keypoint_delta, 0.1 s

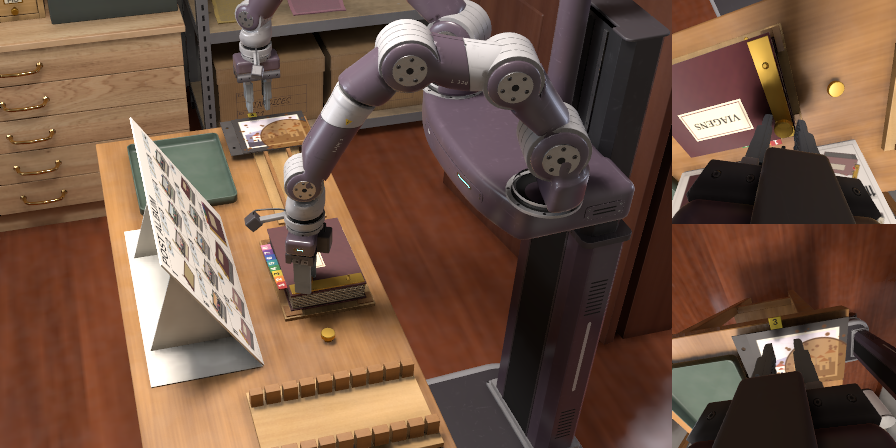R -155 1204 1909, 0 100 -1, 96 0 28, 28. L -35 1199 1324, 1 100 0, -18 0 -98, 33. Base. Camera 2129, 1 63 78, 100 -2 0

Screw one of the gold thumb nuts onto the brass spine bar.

R500500500500500500500500500 L501500500500500500499500500 B500500500
